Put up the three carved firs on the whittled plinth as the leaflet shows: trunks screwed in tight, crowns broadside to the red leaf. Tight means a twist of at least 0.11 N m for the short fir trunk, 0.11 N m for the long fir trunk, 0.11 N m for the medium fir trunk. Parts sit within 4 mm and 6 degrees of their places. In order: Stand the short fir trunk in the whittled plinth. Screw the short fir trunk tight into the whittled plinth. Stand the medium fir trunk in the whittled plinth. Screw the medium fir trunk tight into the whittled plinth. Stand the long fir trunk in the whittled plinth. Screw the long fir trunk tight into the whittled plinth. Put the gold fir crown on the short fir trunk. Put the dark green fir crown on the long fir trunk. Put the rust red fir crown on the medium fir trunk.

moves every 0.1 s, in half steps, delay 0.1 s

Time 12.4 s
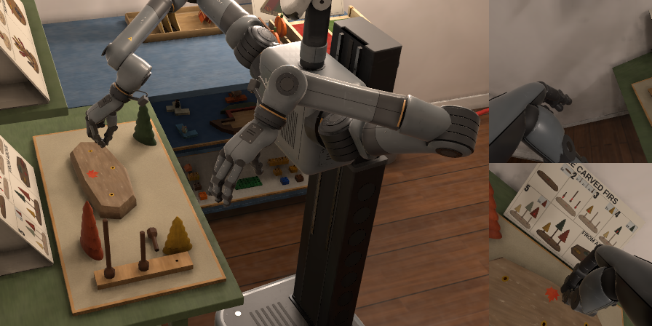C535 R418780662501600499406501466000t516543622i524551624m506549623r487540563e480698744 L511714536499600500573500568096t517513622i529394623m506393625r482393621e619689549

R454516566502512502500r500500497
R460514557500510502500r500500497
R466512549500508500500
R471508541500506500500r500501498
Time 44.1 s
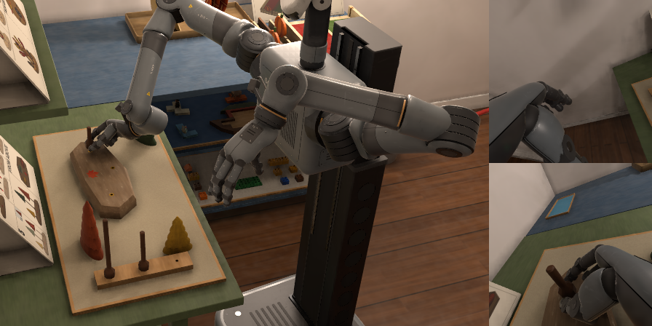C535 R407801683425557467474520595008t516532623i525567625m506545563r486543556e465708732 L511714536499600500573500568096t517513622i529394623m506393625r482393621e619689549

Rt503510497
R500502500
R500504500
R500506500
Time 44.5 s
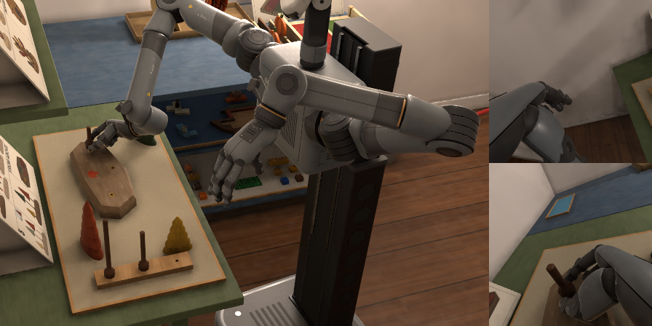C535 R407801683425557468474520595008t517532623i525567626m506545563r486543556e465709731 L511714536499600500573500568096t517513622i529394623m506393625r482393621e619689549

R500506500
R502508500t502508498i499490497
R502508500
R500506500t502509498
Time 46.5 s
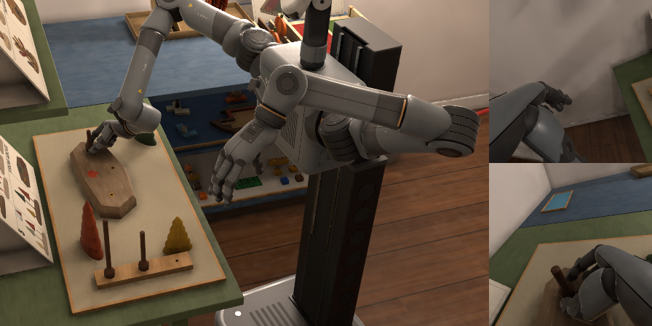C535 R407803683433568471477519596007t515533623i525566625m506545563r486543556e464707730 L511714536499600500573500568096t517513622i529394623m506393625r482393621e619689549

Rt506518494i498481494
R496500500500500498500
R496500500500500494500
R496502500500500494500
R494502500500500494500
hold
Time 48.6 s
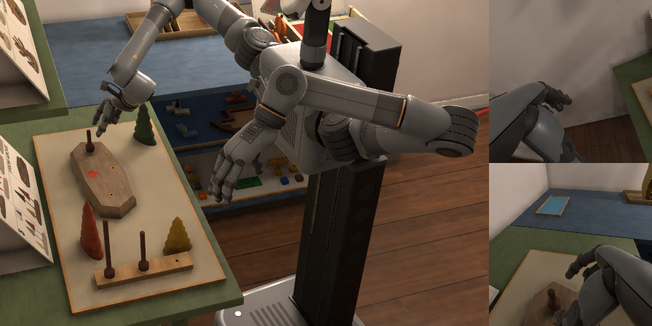C535 R413784686456587479479512597033t516512623i527580625m506544573r487541565e475699740 L511714536499600500573500568096t517513622i529394623m506393625r482393621e619689549

R494470498511482480500
R492490500506470488500
R492498502504466494500
R494498502504466494500
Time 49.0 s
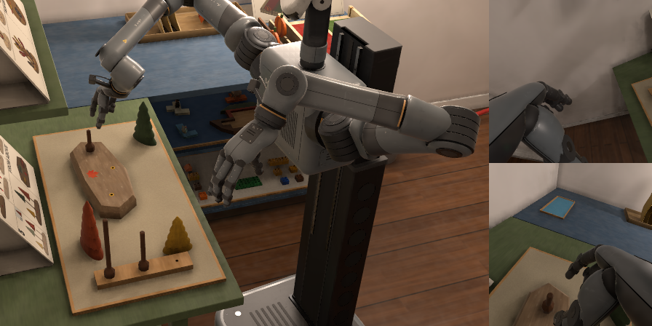C535 R412779686471594481466509594033t516512623i527580625m506544575r487541566e477699742 L511714536499600500573500568096t517513622i529394623m506393625r482393621e619689549

R494500500506466494500
R494500500506464494500
R494500500506464494500
R492500500506466496500
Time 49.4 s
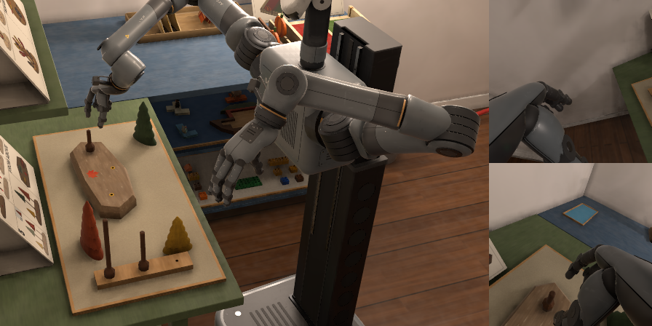C535 R411779686482596479442507581033t516512623i527580625m506544575r487541566e481700745 L511714536499600500573500568096t517513622i529394623m506393625r482393621e619689549

R492500500506466496500
R494498500506466496500
R494498500508466496500
R494500498508466498500
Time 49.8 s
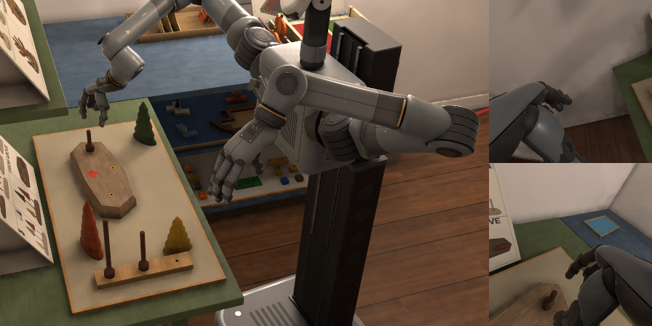C535 R409779686491598480423506564033t516512623i527580625m506544575r487541566e483700747 L511714536499600500573500568096t517513622i529394623m506393625r482393621e619689549

R494500498508466498500
R494498500508466498500
R494498500508466498500
R494500500508466498500
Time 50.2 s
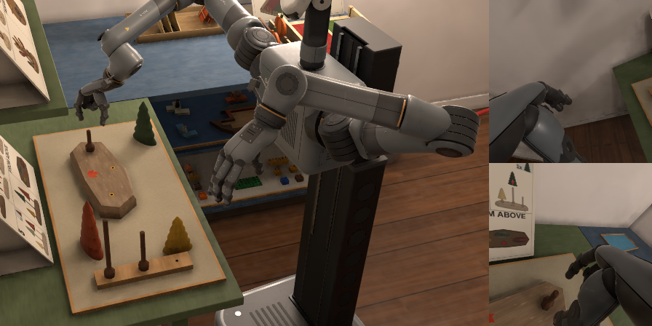C535 R408779685497599485409503541033t516512623i527580625m506544575r487541566e485701749 L511714536499600500573500568096t517513622i529394623m506393625r482393621e619689549

R494500498506466500500
R494500498506464500500
R494500498508464500500
R494500500508466502500
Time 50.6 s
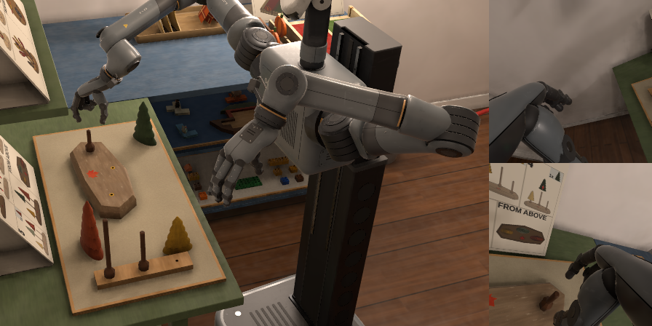C535 R407779685501600491401502516033t516512623i527580625m506544575r487541566e487701750 L511714536499600500573500568096t517513622i529394623m506393625r482393621e619689549

R496500498508466502500
R496500498508466502500
R494498498508466502500
R496498500508468502500
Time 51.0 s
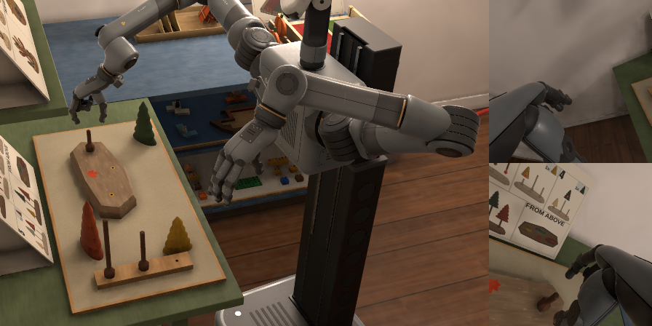C535 R406779685501600498401501489033t516512623i527580625m506544575r487541566e488702751 L511714536499600500573500568096t517513622i529394623m506393625r482393621e619689549

R498500500504482502500
hold
hold
R500500500500500500500
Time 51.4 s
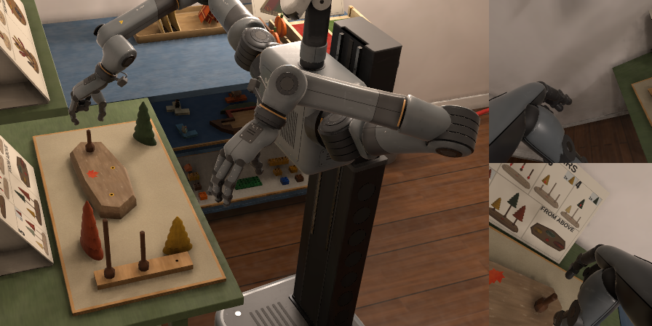C535 R405779685500600500402500478033t516512623i527580625m506544575r487541566e488702751 L511714536499600500573500568096t517513622i529394623m506393625r482393621e619689549

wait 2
Rt500498501i500504501m500500504
Rt500490501i501513501m500502520
Rt500482500i502518501m500523541
Rt501479498i502521498m500555544
Rt501484498m500555530
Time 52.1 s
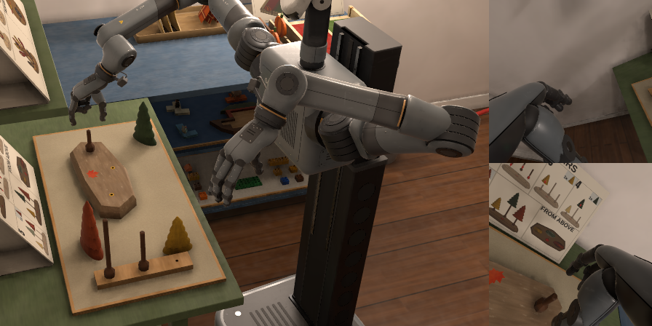C535 R405779685500600500402500478057t516500624i528595626m506552606r487541566e488702751 L511714536499600500573500568096t517513622i529394623m506393625r482393621e619689549

Ri501508498m500543510
Rm500520500
hold
Rt500502500i499493501m500498499
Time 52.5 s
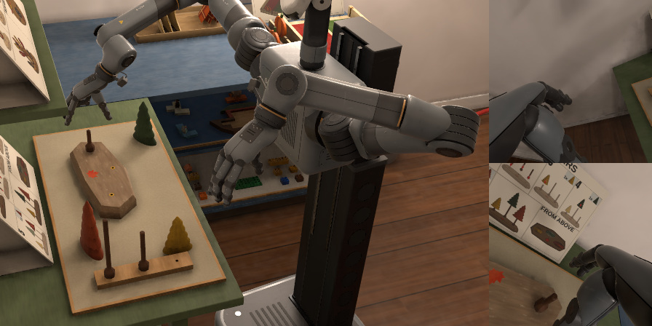C535 R405779685500600500402500478096t517488622i529606623m506605625r487541566e488702751 L511714536499600500573500568096t517513622i529394623m506393625r482393621e619689549

R500504494t500507502i499488502m500490500
R500508488t500512501i499488501m500488500
R500512490t500516501i499488500m500488500
R500516496i499490500m500488500
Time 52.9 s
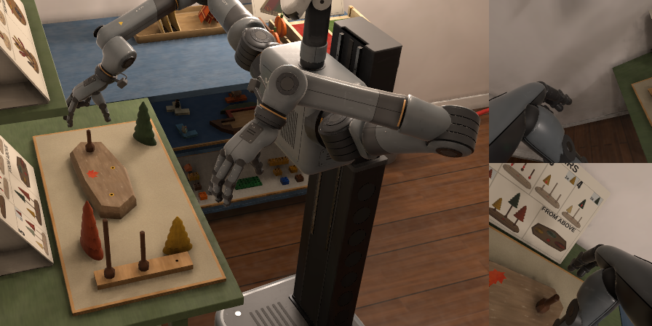C535 R405780683500600500402500478082t517496624i528594625m506596625r487541566e487702750 L511714536499600500573500568096t517513622i529394623m506393625r482393621e619689549

R500524500t500511500i499489500m500488500
R500532500t500512500i499489500m500488500
R500538500t500513500i499489500m500488500
R500536500t500511500i499489500m500488500
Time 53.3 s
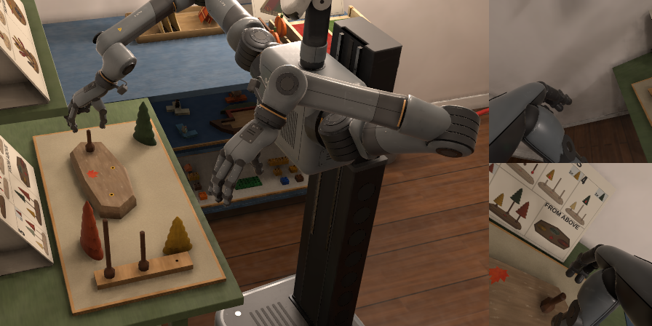C535 R405786683500600500402500478053t517511624i527580625m506582625r487541566e484702748 L511714536499600500573500568096t517513622i529394623m506393625r482393621e619689549

R500530500t500509500i499488500m500488500
R502524500t500509500i499488500m500488500
R500518500498500500500t499509500i499494500m500495500
R500510500t500505500i500496500m500495500
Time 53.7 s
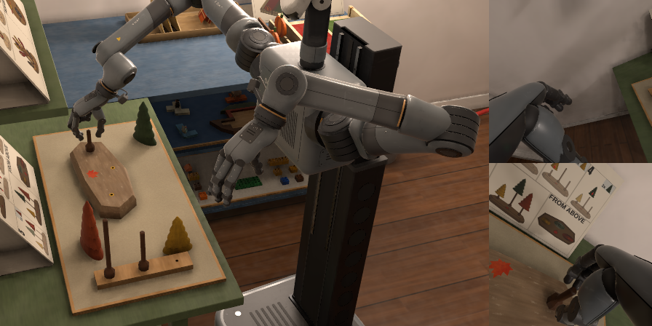C535 R405792683500600500402500478027t517523624i525566625m506567625r487541566e482703747 L511714536499600500573500568096t517513622i529394623m506393625r482393621e619689549

Rt500506499i500495499m500496499
Rt500501500i500499500m500498500
R500500500t500503499i500498499m500498499
Rt501511497i500495498m500495498r500500498
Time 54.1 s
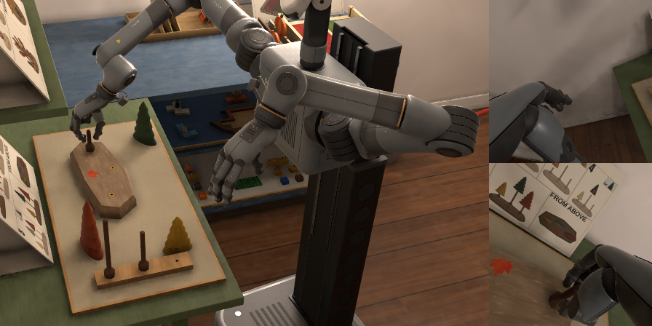C535 R405793683500600500402500478018t517528623i525563625m506563624r487541566e482703747 L511714536499600500573500568096t517513622i529394623m506393625r482393621e619689549

Rt500502500i500497500m500498500r500499500
Rt500502501i500497501m500497501
R500500500500502500500t499494501i500499501m500498501
R500500500502504500500i500496500m500496500r500500501
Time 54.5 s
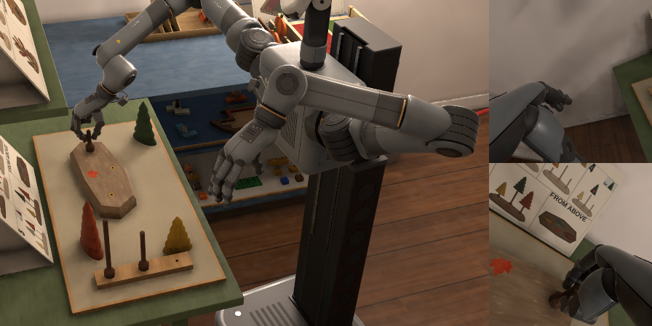C535 R405793683500600500402500478011t517532623i525560625m506560624r487540566e482703747 L511714536499600500573500568096t517513622i529394623m506393625r482393621e619689549

R500498500502504500500t500497500i499494500m500495500
R502498500500506500500
R502500500500510500500i500500499m500496500
R502502500500518500500i500499499
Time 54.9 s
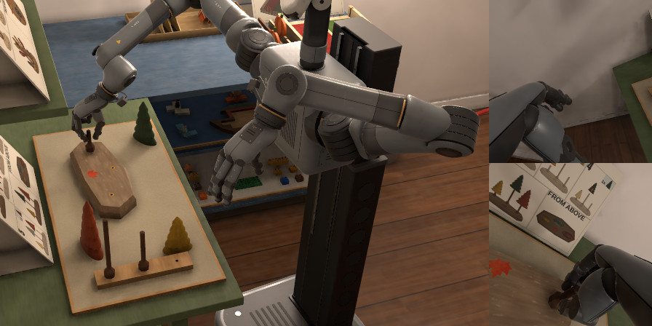C535 R405793683500600500402500483011t517529623i524557626m506555625r487540567e481703747 L511714536499600500573500568096t517513622i529394623m506393625r482393621e619689549

R502500500500530500500t500506499i500494498m500498499r500500499
R500500498500544500500t501513497i499490498m500496498r500500497
R498500498500560500500t502519494i499487496m500493496
R498500498502582500500t502517494i499488495m500492495r500500497e448498450
